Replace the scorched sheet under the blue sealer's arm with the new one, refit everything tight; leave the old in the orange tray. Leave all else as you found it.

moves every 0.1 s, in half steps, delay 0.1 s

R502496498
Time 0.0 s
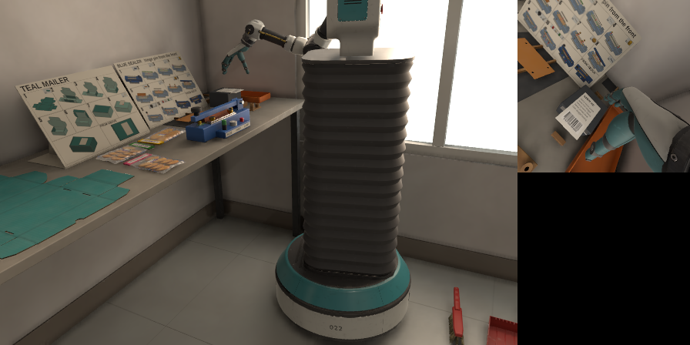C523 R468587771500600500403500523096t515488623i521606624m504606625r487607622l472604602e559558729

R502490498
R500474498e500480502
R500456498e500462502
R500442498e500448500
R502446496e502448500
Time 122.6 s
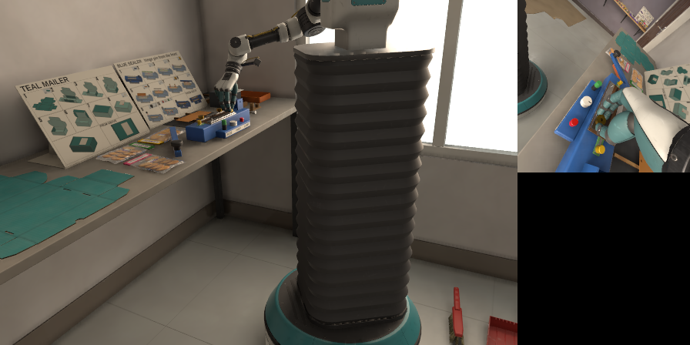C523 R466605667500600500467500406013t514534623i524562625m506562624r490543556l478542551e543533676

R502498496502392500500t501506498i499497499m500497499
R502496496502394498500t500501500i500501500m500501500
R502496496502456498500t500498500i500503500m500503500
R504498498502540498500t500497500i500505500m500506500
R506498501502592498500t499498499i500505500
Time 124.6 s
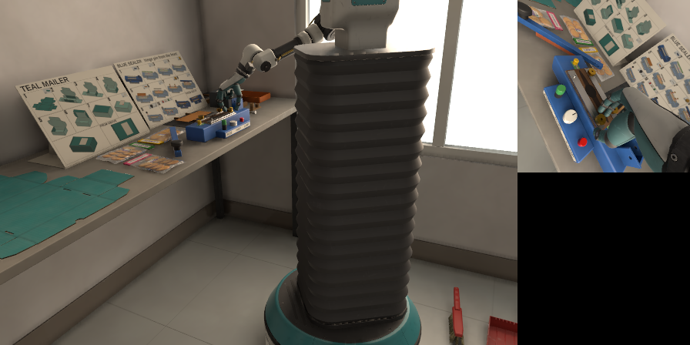C523 R467605667500600499401500514030t515524624i524569626m506569625r490540566l479539559e568537672

R496496498502610500500
R496498496502614500500
R498500496500614498500
R498500498500614498500
R498498498500614498500t500504500i500495500m500495500
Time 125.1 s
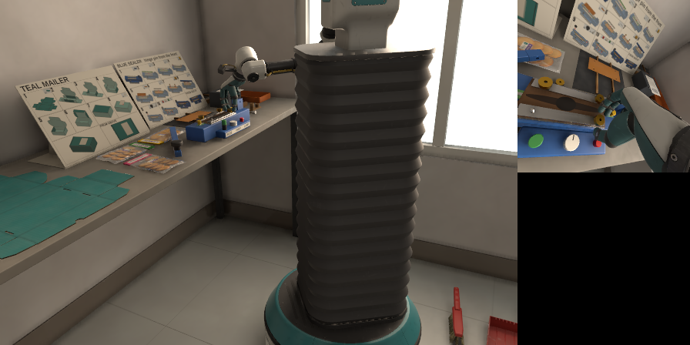C523 R467605667499600499453501588030t515524624i524569626m506569625r490540566l479539560e557560645

R498498496502614498500
R498498496502606496500t500501500i500499500m500499500
R498498498500570496500t501511497i499495498m500496498r500500498l500500499
R500496498500530498500t500501500i500499500m500499500r500499500l500499500
Rt500508498i499494499m500495499r500500499l500500499
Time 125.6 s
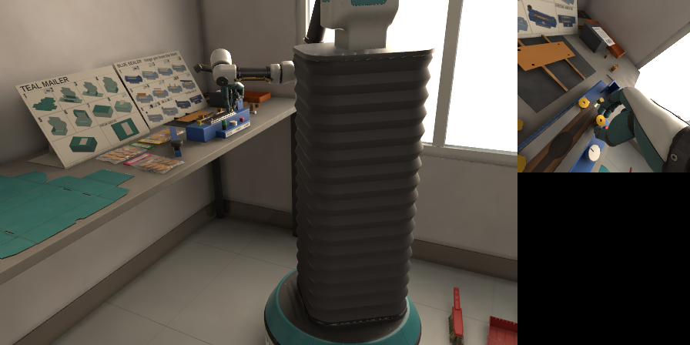C523 R466605667500600500531500595019t516531623i523564625m506565624r490540565l479540559e539562634

Rt501515496i499492498m500493498r500500497l500500497
Rt502519494i499490497m500491497l501500497
R500498500500476500500t503527489i498487495m499489495r500500497l501500497
R502498500500434500500t502527488i498486495r500500497l501501498
R502498500500402500500t502527489i498486495m499488495l500500498
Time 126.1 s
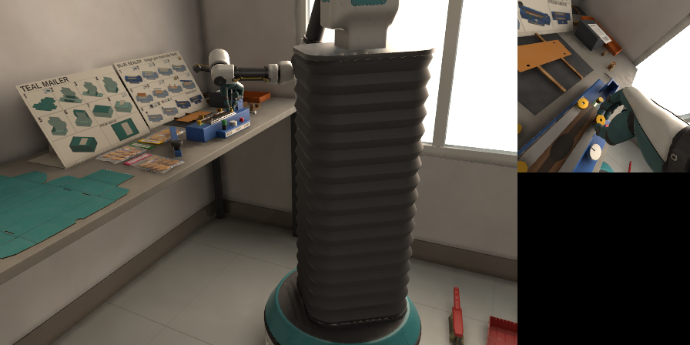C523 R466605667500600500521500598013t516533623i524561624m506561624r490540562l479539556e543563635

R502498500500388500500t502525490i498487496m500489496r500500497l500500498
R502496502500384500500t501523491i498488496m500490496r500500497l500500498
R500498500500384500500t501519493i498490497m501493497l500501498
R500498500500384500500t500515495i498493497m501496498r500501498l500501498
R500498498500384500500t499511497i498495499m501498500
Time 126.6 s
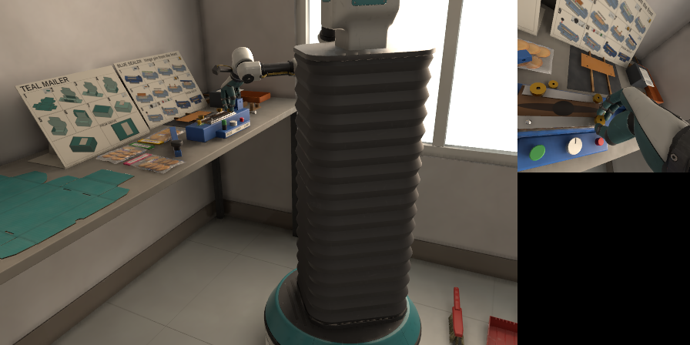C523 R466605667501600500433500574013t516532623i524561625m506560624r490540558l479540553e565553656

R500498498498390500500t499508498i498496499m500499500l500501499
R500498496498398500500t499506498m500499500r499501499l500501499
R500498496498406502500t499505499i499495499
R500498498498420502500r499501499
R500498498500432500500t500508498i499493498m500496498r500502499
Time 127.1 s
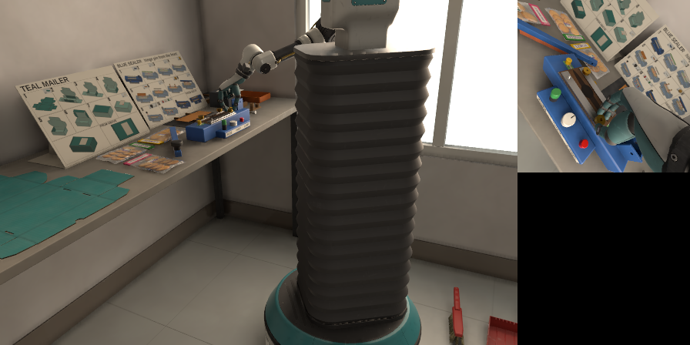C523 R466605667500600500400500495015t515532624i524562625m506562625r490541557l478542551e565529680

R500498498500440500500t501509497
R500500498500442500500t500508498i499494498
R500498498500442500500t501507498i499495498m501497499
R502498498500442498500t500506499m501498500
R500498498500442498500t501509497i499494498m501497499
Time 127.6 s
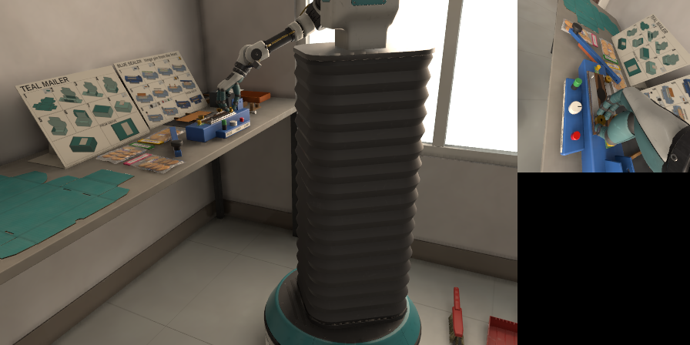C523 R466605667500600501416500446014t515532624i524562625m506561624r490543556l478542551e556520685

R502498498500436498500t501512496i499492498m500495498
R502498498498422500500m500494498
R502498496498410500500t501512496
R500498496500402500500i498491497m500493497
R502498496500398500500t501510497i498493498m500494498
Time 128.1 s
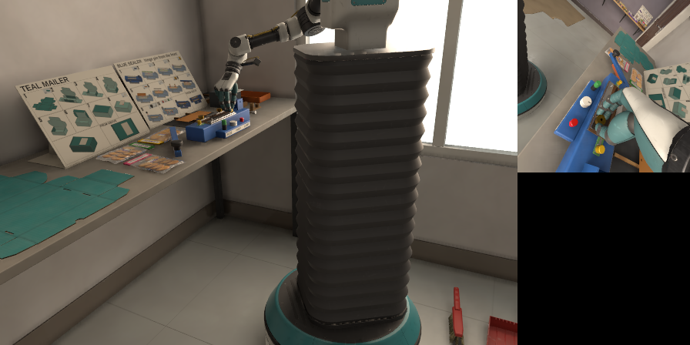C523 R466605667499600500465500406014t515533623i524561625m506562625r490543556l478542551e544532677

R502500496500392498500t501505499i499497499m500498499
R502498496502392498500t501500500i500501500m500501500
R502498496502450498500t500498500i501503500m500503500
R504498498502532498500t500497499i501505500m500506500
R506500501502588498500t499496500i500507501m500506501r500499504l500499503
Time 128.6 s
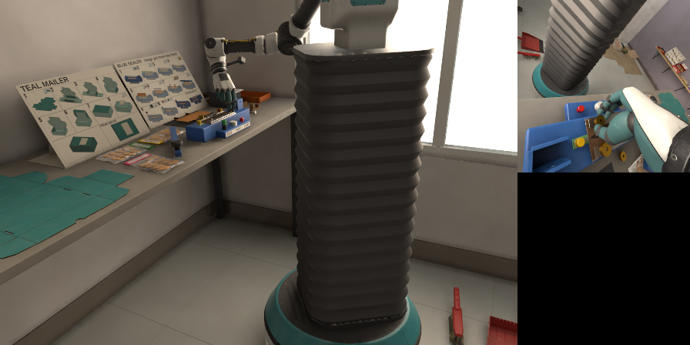C523 R466605666499600499534499406018t516530624i524562625m506563624r490543556l478542551e528541664

R506496501500606500500t499494500i499505500
R504494500500606500500t500496501m500503501r500498507l501498506
R500494498500602500500r500500504
R498496496500594502500r500501503l500500503
R498496496500580502500r500500502l500500502
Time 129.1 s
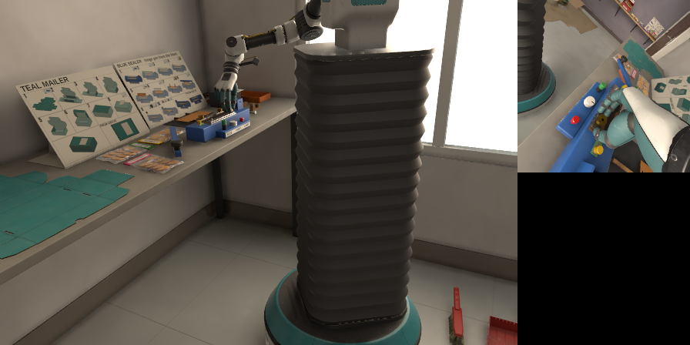C523 R466605667501600500448501415030t515524624i524569625m506569625r490541563l479539557e551525682

R500496496500568502500l500500502
R500496496500562502500
R500498496500558502500r500499501
R499496494500558502500r500499501
R499496494500558502500r500499501
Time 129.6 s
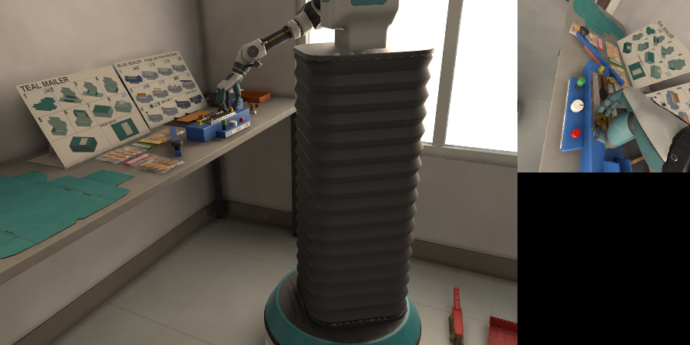C523 R466605667501600500410501456030t515524624i524569625m506570625r490541565l478539559e560522684

R498496496500558502500r500500501
R500498498502564500500r500500501
R500498498502576500500
R498496496500590500500
R498496498500602500500
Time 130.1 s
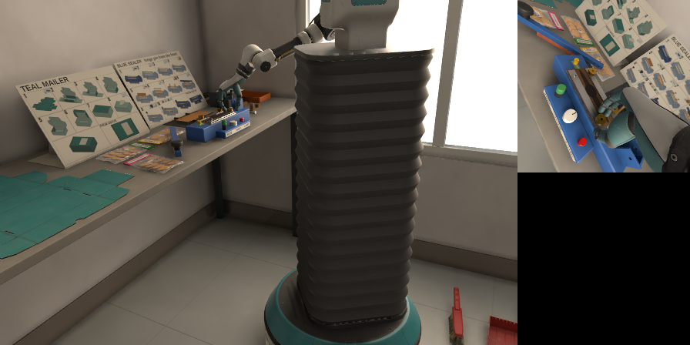C523 R466605667500600500401500512030t515524624i524569625m506570625r490540566l478540559e568537673

R496496498502608500500
R498498498502614500500
R498500496502614498500
R498500496500614498500
R498498496500614498500t500504500i500496500m500495500
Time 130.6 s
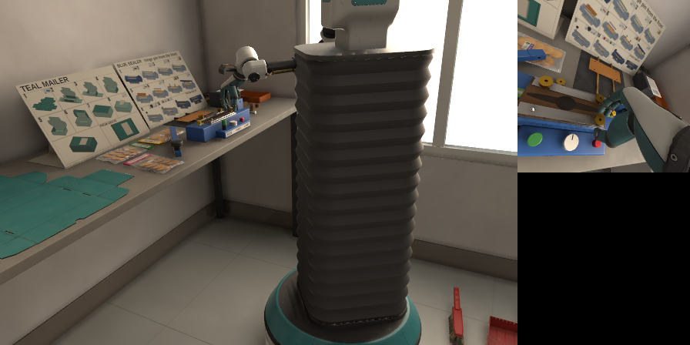C523 R466605667499600499452500588030t515524624i524569625m506570625r490540566l478540559e558560645

R498498498500614498500t500505500
R498498498500604498500m500495500
R498496498500534496500t500504500i500496500m500496500
R500496498500454496500t500504499i500499500m500498499
R504498498502402498500t501517495i499492498m500492497r500500498l500500499
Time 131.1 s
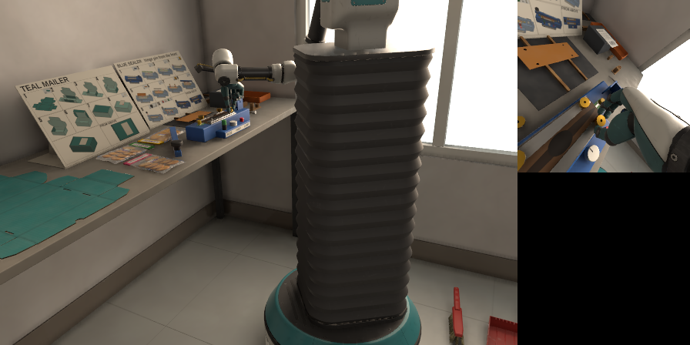C523 R466605667500600499514501599019t515529624i524564625m506563626r490540566l478540559e545562636

R506498499502386500500t502526490i498489496m500488494r500500497l501500497
R504496500500384500500t502526490i498488496m500488495
R500496500500384500500m499490495r500500497
R500496500500384500500t499523491m499490496r500500497l500500498
R500496498498386500500t498521492i499490497m500492497l500500498
